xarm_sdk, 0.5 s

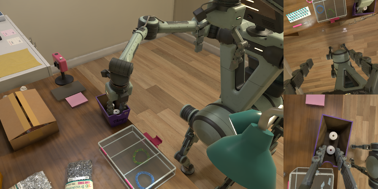R 674 -161 60, -4 -29 -96, -99 13 0, 33. L 473 91 332, 0 0 -100, 0 -100 0, 116. Camera 1009 451 680, -47 -63 -62, -80 60 0
right.set_servo_cartesian([674.1, -161.2, 59.8, -179.8, -16.9, -97.8])
right.set_gripper_position(241)
left.set_servo_cartesian([472.9, 90.9, 331.6, 180.0, 0.0, 0.0])
left.set_gripper_position(850)

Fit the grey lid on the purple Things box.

right.set_servo_cartesian([677.0, -211.0, 129.2, -179.9, -16.9, -96.2])
right.set_gripper_position(534)
left.set_servo_cartesian([472.5, 90.9, 331.8, 180.0, 0.0, 0.0])
